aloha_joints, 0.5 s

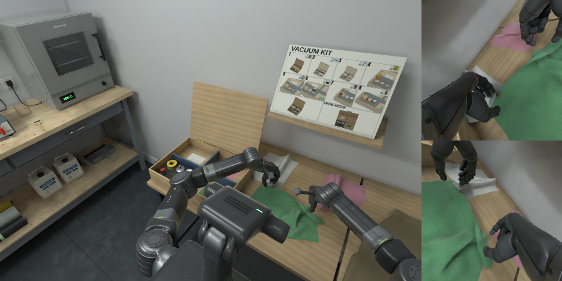R joints 102 29 -95 85 70 -57 41, 632 -74 59, 0 0 -100, 93 37 0, 18, tips 15 24 124, 15 71 125, 7 44 74, -10 40 66, -21 39 60. L joints 83 30 -63 80 60 -70 20, 654 126 62, 0 0 -100, -91 42 0, 32, tips 15 -24 124, 21 -70 125, 4 -70 125, -13 -71 121, -28 -73 109. Torso joints 187. Base. Camera -95 -133 903, 62 50 -60, 59 -81 -6
[1.446, 0.531, -1.105, 1.398, 1.050, -1.218, 0.351, 0.33, 0.015, -0.024, 0.124, 0.021, -0.070, 0.125, 0.004, -0.070, 0.125, -0.013, -0.071, 0.121, -0.028, -0.073, 0.109, 1.783, 0.507, -1.661, 1.480, 1.215, -0.991, 0.721, 0.19, 0.015, 0.024, 0.124, 0.015, 0.071, 0.125, 0.007, 0.044, 0.074, -0.010, 0.040, 0.066, -0.021, 0.039, 0.060, 0.187, 0.000, 0.000, 0.000]

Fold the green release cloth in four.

[1.486, 0.533, -1.101, 1.402, 1.076, -1.254, 0.353, 0.33, 0.015, -0.023, 0.124, 0.021, -0.071, 0.125, 0.004, -0.071, 0.125, -0.012, -0.070, 0.122, -0.028, -0.072, 0.109, 1.815, 0.521, -1.639, 1.494, 1.249, -1.028, 0.702, 0.19, 0.015, 0.024, 0.124, 0.015, 0.071, 0.125, 0.007, 0.044, 0.073, -0.010, 0.040, 0.066, -0.021, 0.039, 0.060, 0.186, 0.000, 0.000, 0.000]
